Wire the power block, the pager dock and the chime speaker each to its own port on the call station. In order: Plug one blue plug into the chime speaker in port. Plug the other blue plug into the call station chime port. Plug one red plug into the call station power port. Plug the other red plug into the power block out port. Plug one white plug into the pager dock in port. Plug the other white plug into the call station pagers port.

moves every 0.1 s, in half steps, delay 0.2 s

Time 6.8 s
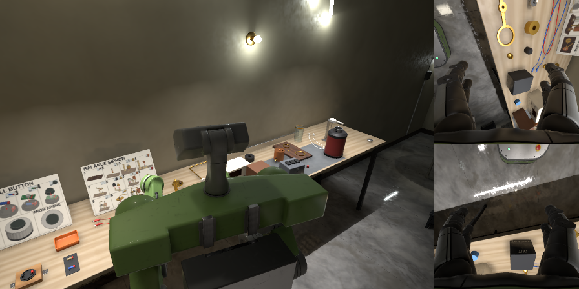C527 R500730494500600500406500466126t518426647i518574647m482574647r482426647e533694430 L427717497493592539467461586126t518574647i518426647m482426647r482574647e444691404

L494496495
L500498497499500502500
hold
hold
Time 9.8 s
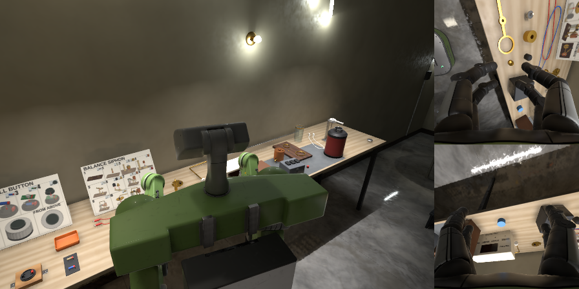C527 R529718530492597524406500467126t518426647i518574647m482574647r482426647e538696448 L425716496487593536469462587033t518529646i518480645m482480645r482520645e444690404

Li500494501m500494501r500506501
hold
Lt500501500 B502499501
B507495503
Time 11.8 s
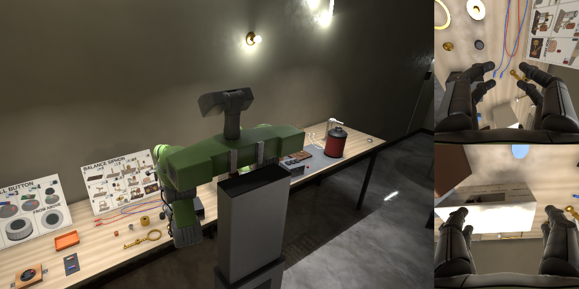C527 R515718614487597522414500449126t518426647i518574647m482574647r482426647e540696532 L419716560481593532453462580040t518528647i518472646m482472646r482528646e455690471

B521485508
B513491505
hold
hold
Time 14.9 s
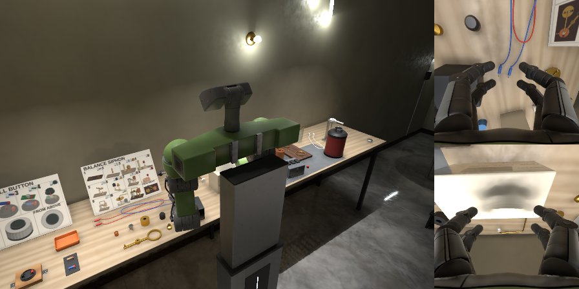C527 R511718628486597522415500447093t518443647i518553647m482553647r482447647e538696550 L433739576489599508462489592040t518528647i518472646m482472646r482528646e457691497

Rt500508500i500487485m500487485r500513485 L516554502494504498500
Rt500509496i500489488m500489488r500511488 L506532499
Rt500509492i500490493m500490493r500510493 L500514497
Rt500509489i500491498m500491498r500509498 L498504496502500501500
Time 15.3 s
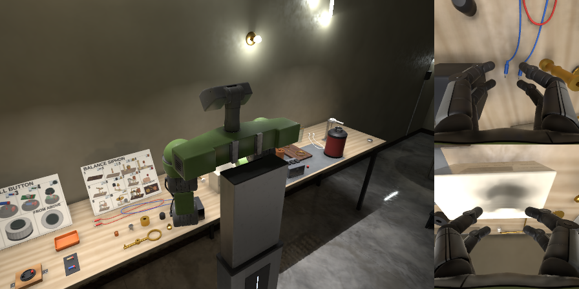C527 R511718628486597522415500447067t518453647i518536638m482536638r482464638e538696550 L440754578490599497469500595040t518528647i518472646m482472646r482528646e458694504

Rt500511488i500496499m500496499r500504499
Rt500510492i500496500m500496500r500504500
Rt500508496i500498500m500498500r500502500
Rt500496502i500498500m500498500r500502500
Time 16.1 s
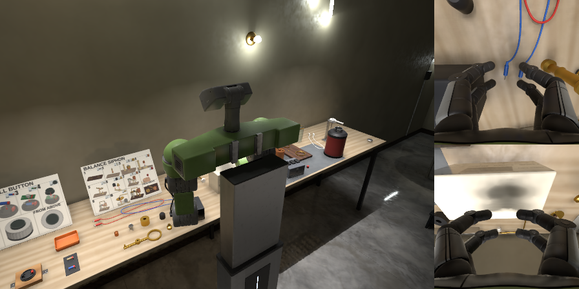C527 R511718628486597522415500447032t518472631i518520629m482520629r482480629e538696550 L440756578490599497469499595037t518526647i518474646m482474646r482526646e458696503

L491536496501514498500t500498499i500503499m500503499r500497499
L495534496501510498500t500491497i500514496m500514496r500486496
L497528498t500498500i500502500m500502500r500498500
L498522499t500493498i500509497m500509497r500491497
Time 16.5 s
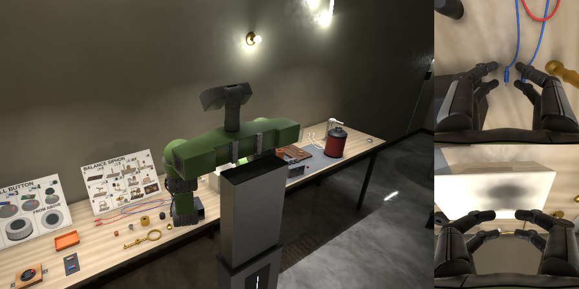C527 R511718628486597522415500447028t518477630i518521630m482521630r482479630e538696550 L439763578490599498478500598027t518521646i518478646m482478646r482522646e458698503

L498518499t500503502i500495502m500495502r500505502
L500510497
hold
Lm500495502r500505502
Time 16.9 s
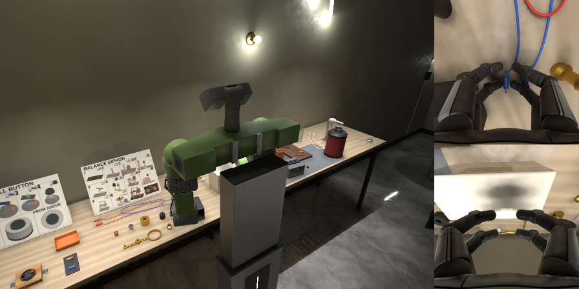C527 R511718628486597522415500447030t518477630i518522630m482522630r482478630e538696550 L438768578490600498480500598017t518517646i518484645m482485645r482515645e458700503

Lt500501500m500495502r500505502
Lm500494502r500505502
Lr500506502
Lm500494502
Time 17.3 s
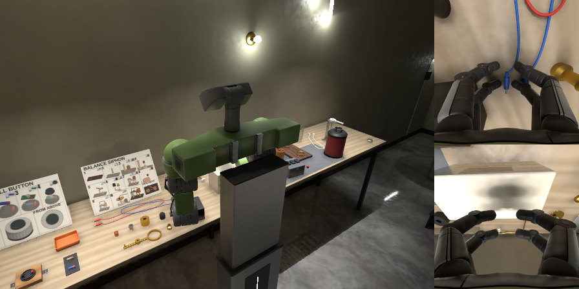C527 R511718628486597522415500447030t518477630i518522630m482522630r482478630e538696550 L438768578490600499480499598023t518520647i518480646m482483646r482517646e458700503

Lt500496500i500503500m500501501r500499501
Lt500495500i500505500m500503501r500496501
Lt500495500m500504500
Lt500495500i500505500m500505500r500494500
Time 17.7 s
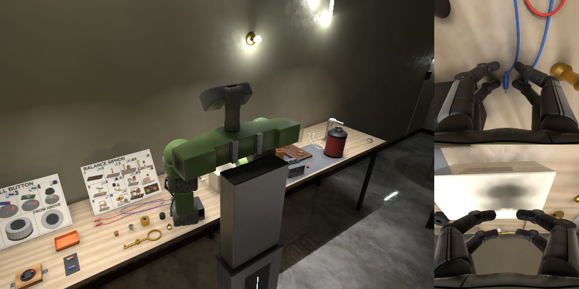C527 R511718628486597522415500447030t518477630i518522630m482522630r482478630e538696550 L438768578490600499480499598022t518519647i518481646m482482646r482518646e458700503

Lt500495500i500505500m500505500r500494500
Lt500495500i500505500m500505500r500494500
Lt500495500i500505500m500505500r500494500
Lt500495500i500505500m500505500r500494500
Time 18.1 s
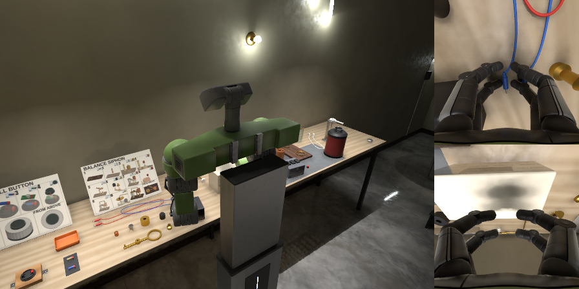C527 R511718628486597522415500447030t518477630i518522630m482522630r482478630e538696550 L438768578490600499480499598008t518511647i518488647m482487647r482514647e458700503

Lt500494500i500505500m500500499r500499500
Lt500494499i500505500m500500499r500499499
L504508495t500494499i500505500
L510506500t500494499i500507499
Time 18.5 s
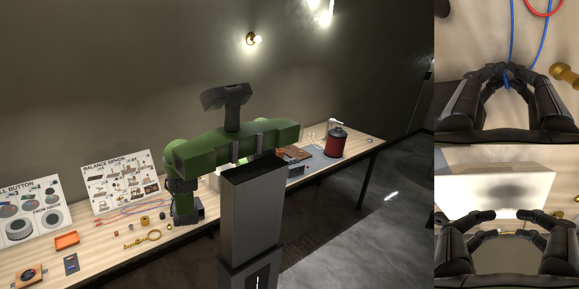C527 R511718628486597522415500447030t518477630i518522630m482522630r482478630e538696550 L438767578490600499480499598000t518507647i518492647m482488647r482512648e458700503

L521504506t500497498i500504498m500502499r500498499
L532504511499500502500t500493497i500510496m500507498r500492498
L538504519i500511495m500508498r500492498
L542504521t500492497r500493498
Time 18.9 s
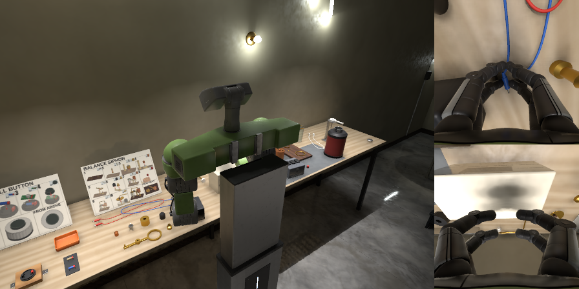C527 R511718628486597522415500447030t518477630i518522630m482522630r482478630e538696550 L440768579490600499480499598000t518505648i518493648m482488646r482511646e458700504

L543504520
L543504520
L541506519500498500500
L541504519
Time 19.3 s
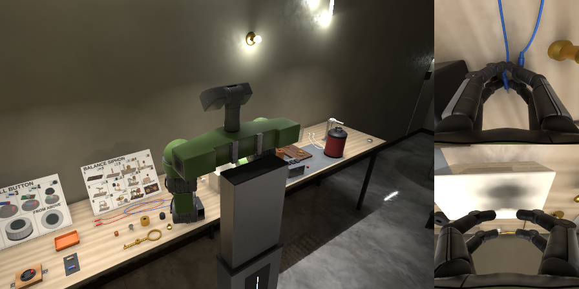C527 R511718628486597522415500447030t518477630i518522630m482522630r482478630e538696550 L448768583490599499480499598000t519505648i518493648m482488646r482510646e461699508

L538504516
L532504511
L524506508
hold
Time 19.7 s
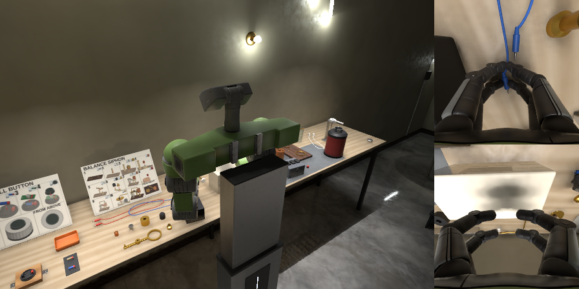C527 R511718628486597522415500447030t518477630i518522630m482522630r482478630e538696550 L456768588489599498479499598000t519505648i518493648m482488646r482510646e464697512

hold
hold
Lt500494497i500509496
Lt500500498i500503497m500503499r500498499
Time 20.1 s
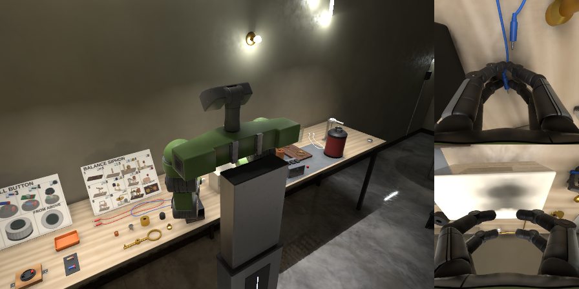C527 R511718628486597522415500447030t518477630i518522630m482522630r482478630e538696550 L458768589490599499479499598000t519505648i518493648m482488646r482510646e465696514

Lt500509499i500494499m500497500r500505500
Lt500513499i500489499m500494500r500508500
Lt500511500i500489500m500493501r500509501
Lm500492501r500509501
Lm500492502r500508502
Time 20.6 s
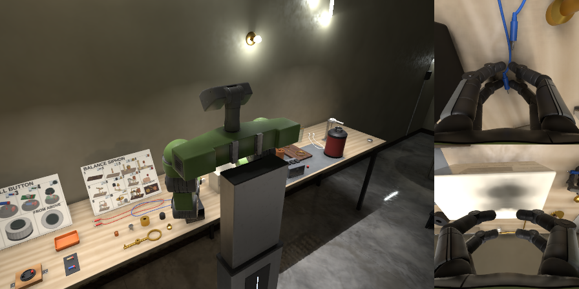C527 R511718628486597522415500447030t518477630i518522630m482522630r482478630e538696550 L459768589490599499479499598008t519513647i518489646m482487645r482512645e465696514

Lm500492502r500507502
L499498494m500493502r500507502
L498486496m500493502
L498472496499500502500
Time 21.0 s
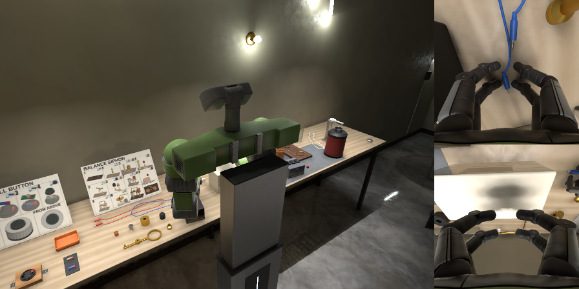C527 R511718628486597522415500447030t518477630i518522630m482522630r482478630e538696550 L459768590490599499479499598021t519518647i518482647m482482646r482518646e465696514

L497456498m500501500r500499500
L497448498499500504500m500504499r500496499
L492448497498500509500
L494458495497500508500
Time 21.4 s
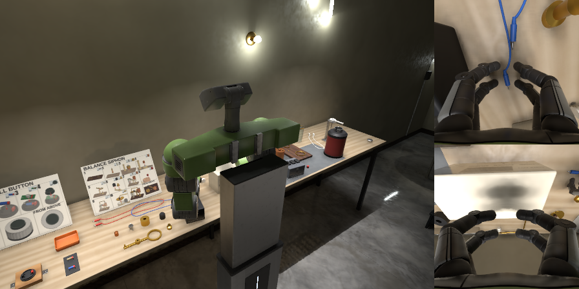C527 R511718628486597522415500447030t518477630i518522630m482522630r482478630e538696550 L458761589489599498479499598021t519518647i518481647m482478647r482522647e465694513

hold
L500492497499500502500m500501500r500499500
hold
hold
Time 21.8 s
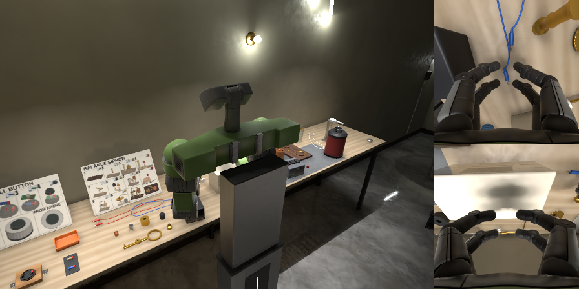C527 R511718628486597522415500447030t518477630i518522630m482522630r482478630e538696550 L457755589485599497479500598021t519518647i518481647m482481646r482519646e465691514

L501500508
L502500521
L504500528
L502500527
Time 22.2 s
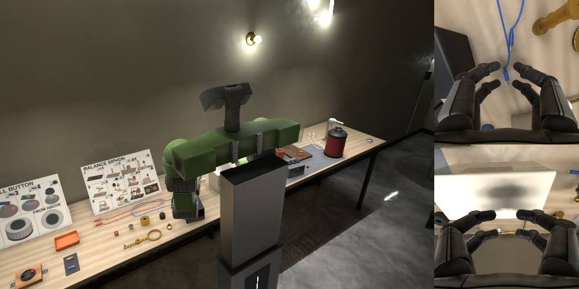C527 R511718628486597522415500447030t518477630i518522630m482522630r482478630e538696550 L457754590484599497479500598021t519518647i518481647m482481646r482519646e465691515

L501498516
hold
hold
hold
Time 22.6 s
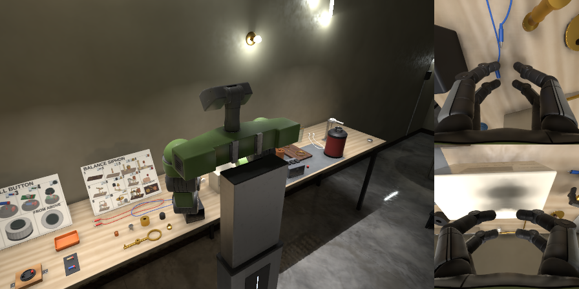C527 R511718628486597522415500447030t518477630i518522630m482522630r482478630e538696550 L458755596484599496479500598021t519518647i518481647m482481646r482519646e466689520

hold
hold
hold
hold
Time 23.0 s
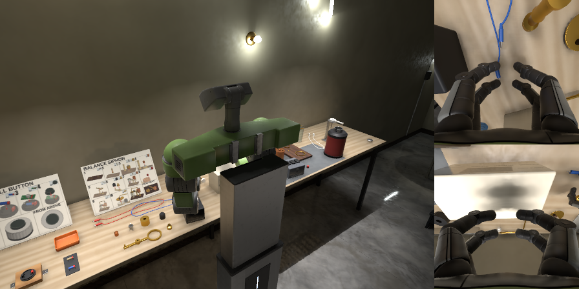C527 R511718628486597522415500447030t518477630i518522630m482522630r482478630e538696550 L458754595484599497479500598021t519518647i518481647m482481646r482519646e466689520

L498498496
hold
hold
Lt500503501i500497501m500497501r500503501
